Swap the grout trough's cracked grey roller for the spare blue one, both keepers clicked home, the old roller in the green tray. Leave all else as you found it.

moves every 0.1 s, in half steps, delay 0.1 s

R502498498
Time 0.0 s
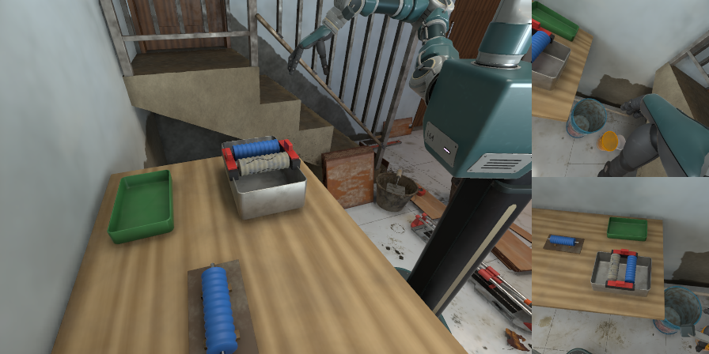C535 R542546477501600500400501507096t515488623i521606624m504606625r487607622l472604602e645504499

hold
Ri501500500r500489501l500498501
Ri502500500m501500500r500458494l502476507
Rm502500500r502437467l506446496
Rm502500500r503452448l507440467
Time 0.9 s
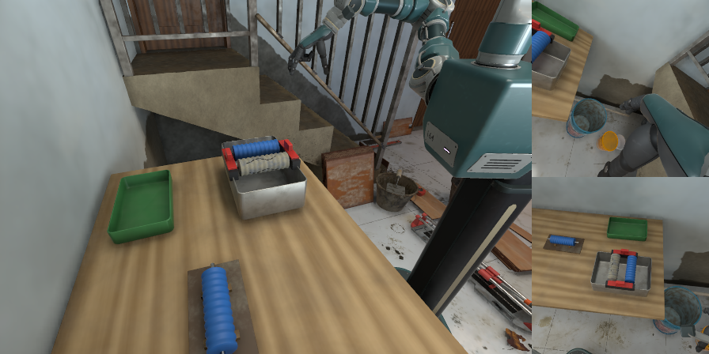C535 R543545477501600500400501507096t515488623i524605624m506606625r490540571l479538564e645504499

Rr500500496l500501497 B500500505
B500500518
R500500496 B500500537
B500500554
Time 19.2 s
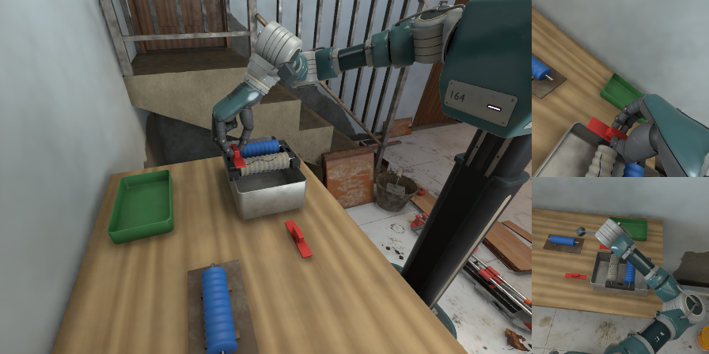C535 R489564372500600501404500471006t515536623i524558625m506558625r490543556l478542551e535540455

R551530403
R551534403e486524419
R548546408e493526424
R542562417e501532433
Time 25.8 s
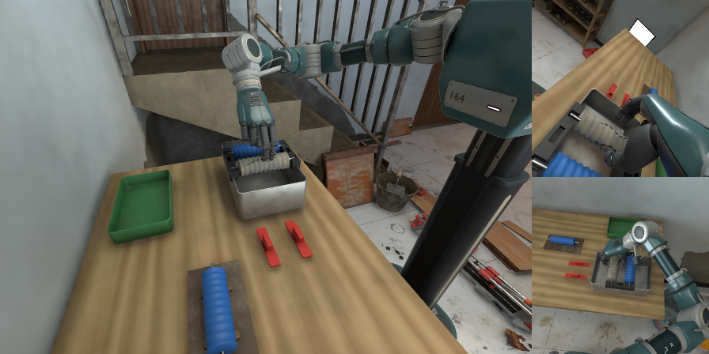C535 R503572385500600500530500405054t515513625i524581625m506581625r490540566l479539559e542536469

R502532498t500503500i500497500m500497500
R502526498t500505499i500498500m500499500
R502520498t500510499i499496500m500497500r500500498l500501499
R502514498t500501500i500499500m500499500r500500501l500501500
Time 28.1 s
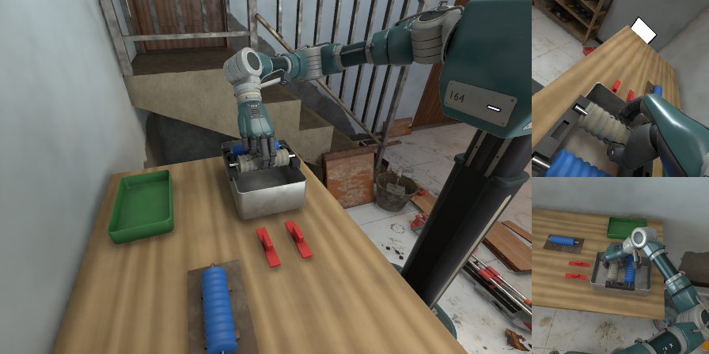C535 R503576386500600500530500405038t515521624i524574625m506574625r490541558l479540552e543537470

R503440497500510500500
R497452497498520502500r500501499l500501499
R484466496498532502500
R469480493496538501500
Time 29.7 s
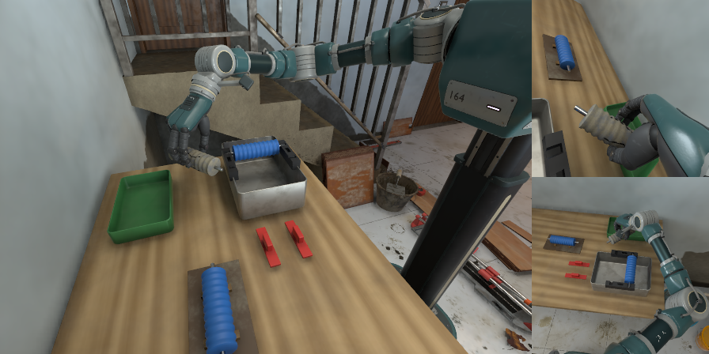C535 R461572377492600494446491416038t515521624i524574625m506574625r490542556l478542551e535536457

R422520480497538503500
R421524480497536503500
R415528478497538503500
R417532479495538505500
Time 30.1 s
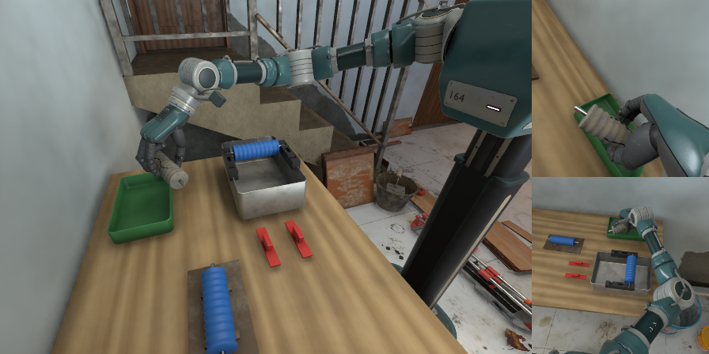C535 R444576374490599494426488434038t515521624i524574625m506574625r490542556l478542551e530537445

R430530482495540505500
R452526487497540505500t503522495r500501499
R471522491497538503500
R487516495497528503500
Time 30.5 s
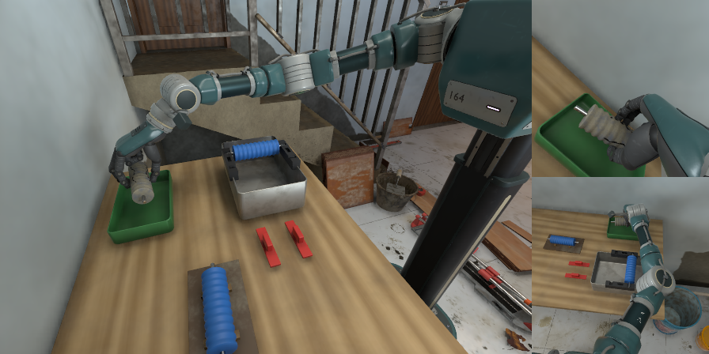C535 R429583371486599494411485456038t515521624i524574625m506574625r490543556l478542551e527538430

hold
R502500498502504502500
hold
hold
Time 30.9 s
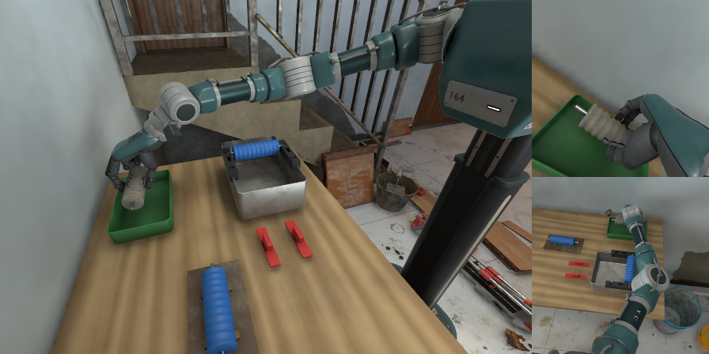C535 R427585370484599495407483468038t516521625i524574625m506574625r490543555l478542551e527539427

hold
hold
R506496499
hold
R506498501500502500500
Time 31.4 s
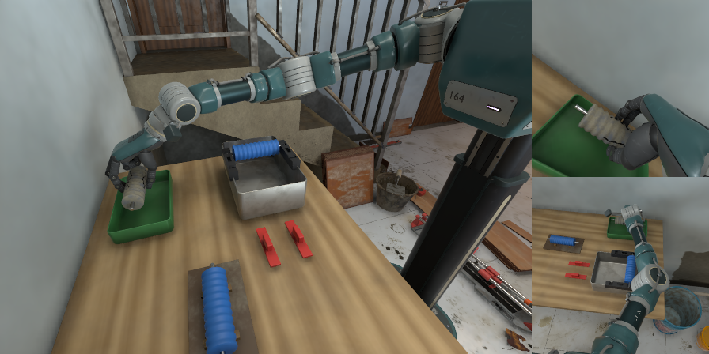C535 R427585370483599495407483468038t516521625i524574625m506574625r490543555l478542551e527539427

hold
Rt501522494
hold
R504500499
R504516501500498500500e499500494
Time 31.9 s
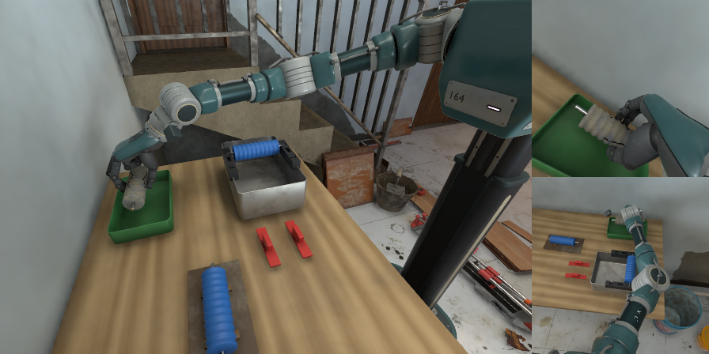C535 R427585370484599495407483469038t515521625i524574625m506574625r490543555l478542551e527539428

R503534503
R501546504500498500500
R503546503
R503538503500498500500
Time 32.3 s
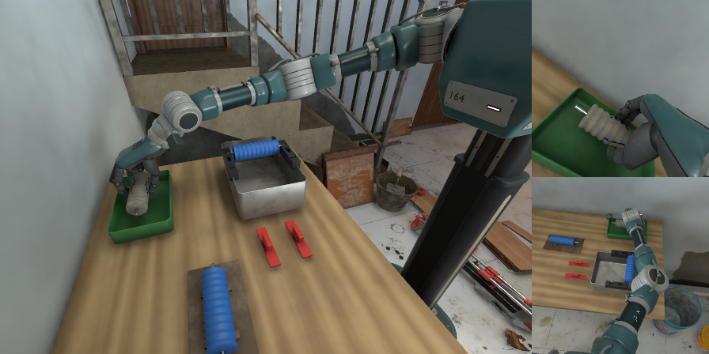C535 R427591371484599495407483468038t515521624i524574625m506574625r490543555l478542551e527540427

R504528499t501516497i499491499m500492498
R504512499t500506499i500497499m500497499
Rt500499500i500501500m500501500
Rt500499500
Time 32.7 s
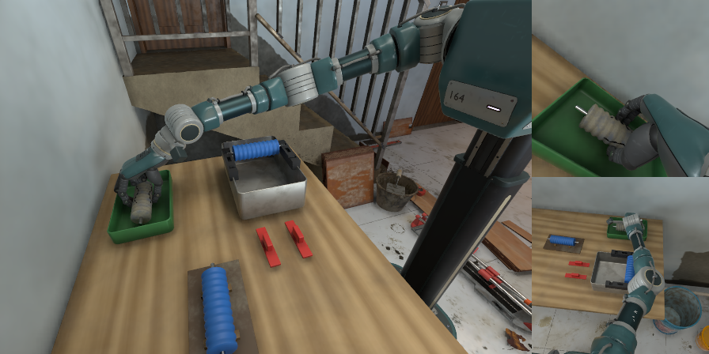C535 R427597371484599495407483467039t515521625i524574626m506574625r490543555l478542551e528543425

Rt500499500i500502500m500502500
R504500499t500498500i500502500m500502500
Rt500493500i500505500m500505500r500499501l500499501
Ri500505500m500506500r500499502
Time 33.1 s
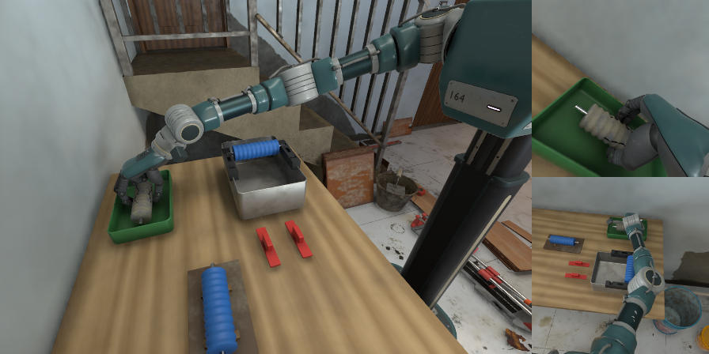C535 R427598371484599495407483467043t515519625i524577625m506577625r490543555l478542551e528543425

Ri500503500m500503500r500499505l501498505
Rr500499504l501499503
Rr500499506l501499505
Rr500499505l500499504
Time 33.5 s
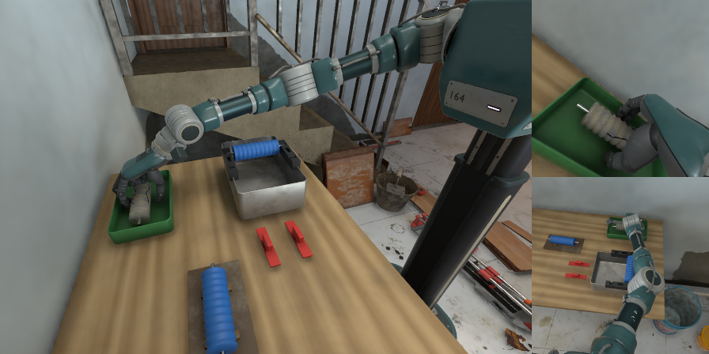C535 R427598371484599495407483467054t515512625i524581626m506582625r490541560l479540555e528543425

Rr500499504l500499504
Rr500500502
Rr500500501
hold
R504486499
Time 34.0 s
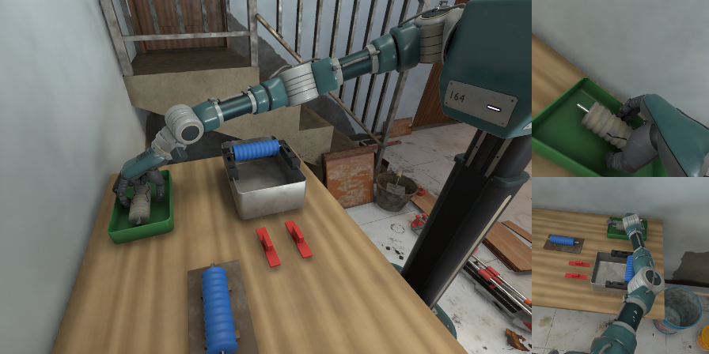C535 R427598371484599495407483467054t515512625i524581626m506581625r490540566l478539559e528543425

R504468499
R512450491t500496500i500504500m500504500
R527442471501502496500
R547448445501502494500
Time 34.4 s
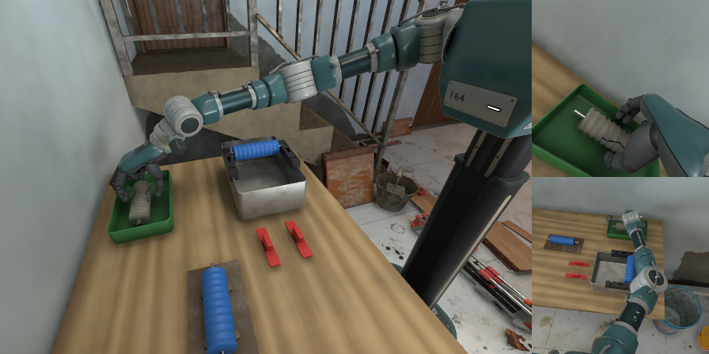C535 R428591370484599495407483467058t515510625i524584626m506584625r490540566l478539559e528541427

R566466425501502494500e495492493
R579484414501502494500e499500485
R580490410501502494500e500504473
R581492408503502495500e501506461
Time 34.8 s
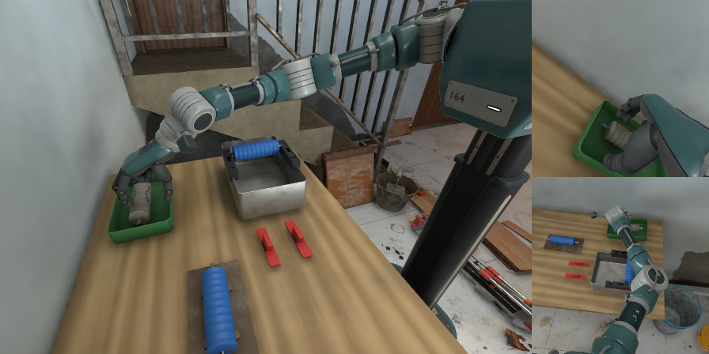C535 R441585355488599496406487469062t515508625i524585626m506585625r490540566l478539559e527540427

R581496408503502495500e500506455
R580494410501502494500e501504451
R580494410501502494500
R580492410504502493500
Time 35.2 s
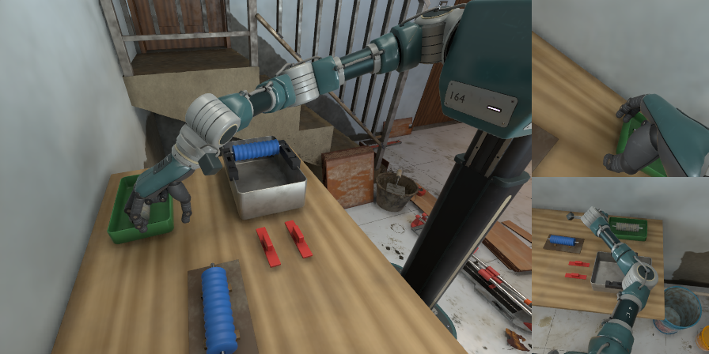C535 R456584337491600497405491470062t515508625i524585626m506585625r490540566l478539559e527541419

R582494410
R580492410501502494500
R580494410501502494500e513494427
R577494413502502492500
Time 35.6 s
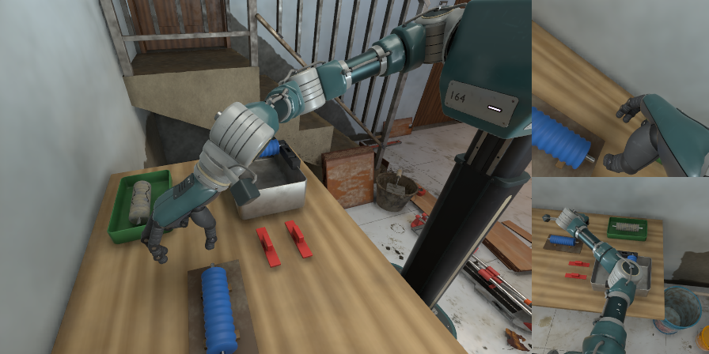C535 R472583319495600498404495472062t515508625i524585626m506585625r490540566l478539559e528542406

R571494422
R558496437501502496500
R544496453503500497500e513488454
R525498471e505482470
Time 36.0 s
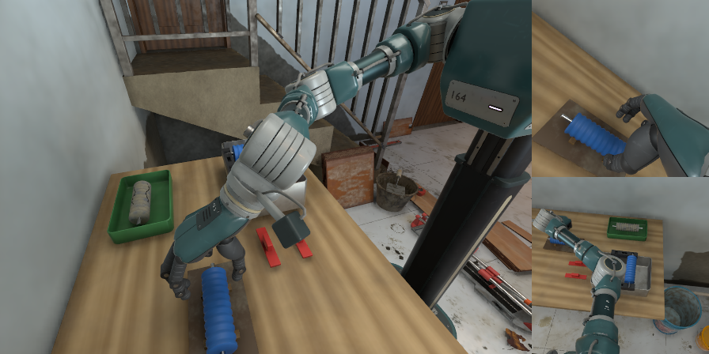C535 R484582304499600499404499473062t515508625i524585626m506585625r490540566l478539559e531541393

R513498489
hold
hold
hold
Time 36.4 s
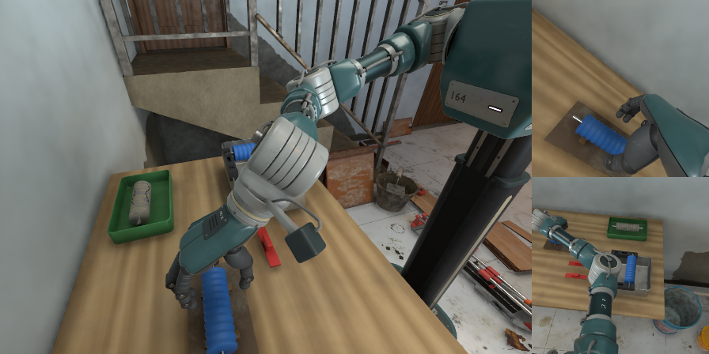C535 R486582302500600500404500472062t515508625i524585626m506585625r490540566l478539559e532539390

hold
hold
R500500500
hold
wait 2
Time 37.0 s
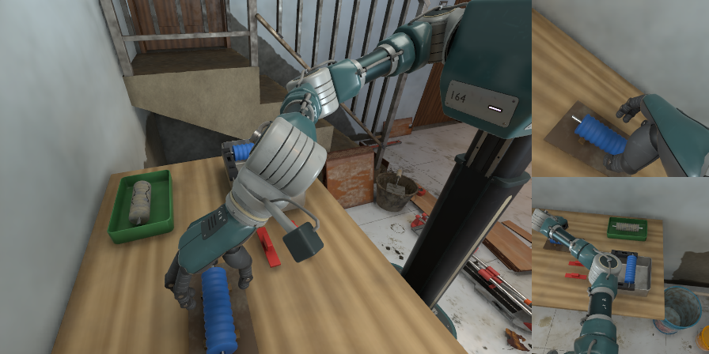C535 R486582302500600500404500472062t515508625i524585626m506585625r490540566l478539559e532539390

R498512502t500503500i500499500m500498500
R493526505t500507500i499497500m500496500r500500498l501501498
R491542504t500501500i500499500m500499500r500500501l501500500
R495544503498500500500t500505500i500496500m500497500r500500499l500500499
R500540502t500499500i500499500m500499500r500500501l500500501
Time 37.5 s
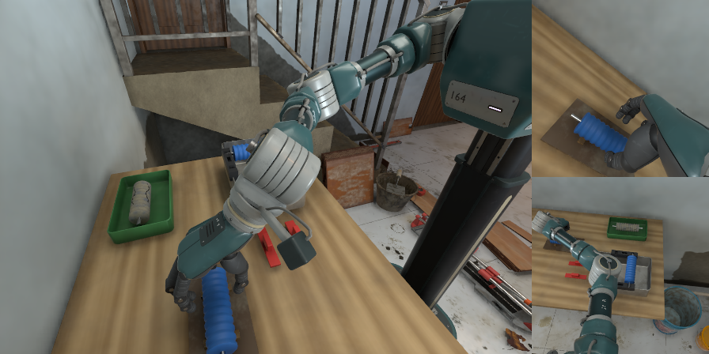C535 R485587302500600500404500472055t515513625i524583626m506583625r490540565l479539558e532541390

R502530500t500501500i500498500m500497500
R502524500m500499500e501502494
R502522500t500506499i500497499m500497499r500500499e501498496
R502512500t500501500i500498500m500498500r500500501e499496496
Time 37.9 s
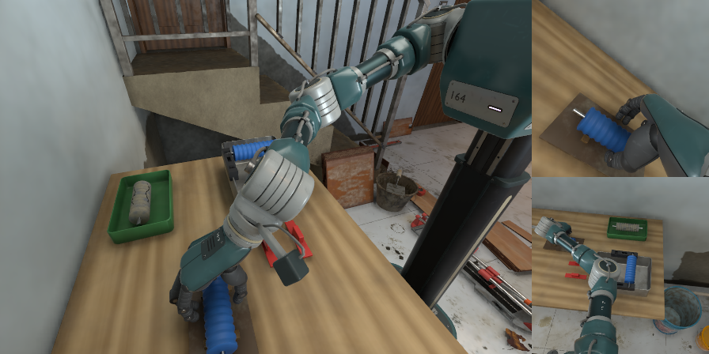C535 R484594302500600500404500472053t515513625i524581626m506580625r490540566l479539559e534544390

Rt500504500i500498500m500497500r499500500
Rt501510499i500494500m500494499r500500498l500500498
Rt500503500i500496500m500497500r500500501l500500501
Rt500498500i500495500m500496500r500500501l500500501
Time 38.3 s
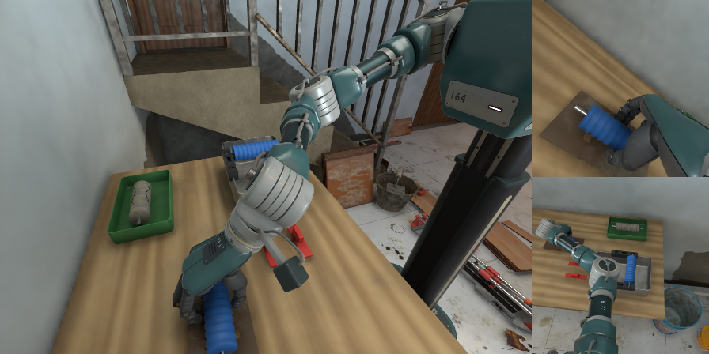C535 R484596302500600500404500472043t515519624i524577625m506576625r490540565l479539559e533543390

Rt500504500i500498500m500498500r500500501l500500501
Rt501514498i499495500m500495499r500500497l500500498
Rt501523495i499493499m500493498l501500497
Rt501522494i499491498m500491497r500500497
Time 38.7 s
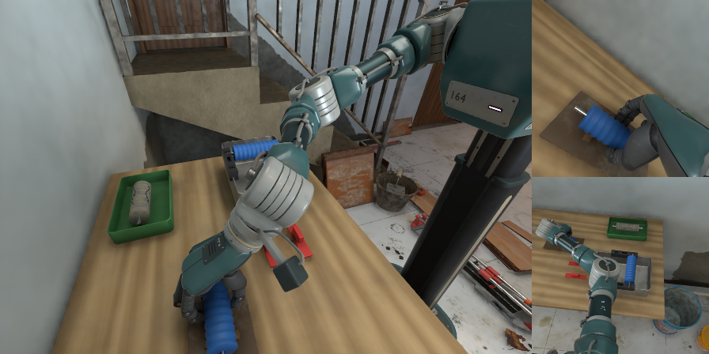C535 R484596302500600499404500472040t515519625i524575626m506574625r490540565l478539559e533543390

Rt502523495i499488498m500489497r500500497l501501497
Rt502522495r500500497
Rr500500497l500500498
Rr500500497l500500498
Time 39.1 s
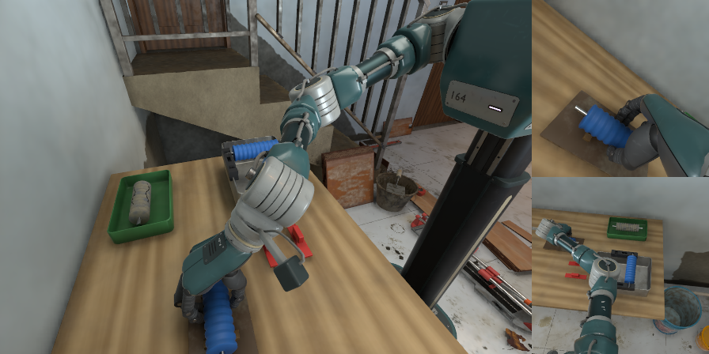C535 R484596302500600499404500472038t515521624i524574626m506574625r490540561l479540555e533543390

hold
Ri499489498r500501498l500501498
R502490500
R502470500
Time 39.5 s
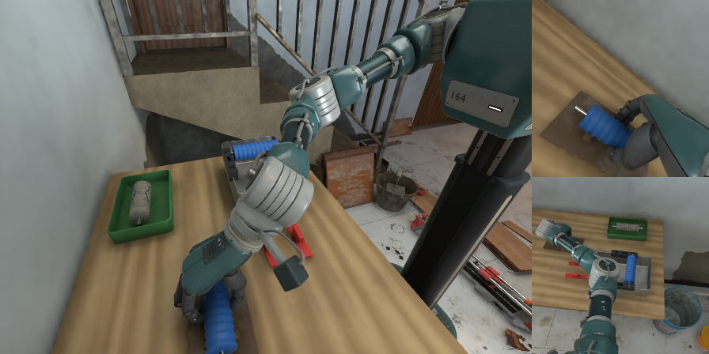C535 R484595302500600500404500472038t515521624i524574626m506574625r490541558l478541552e533543390

R502454500500494500500r500501499l500501499
R503448505500484502500
R505454515500474502500
R508458528500466500500r499501499l500500499
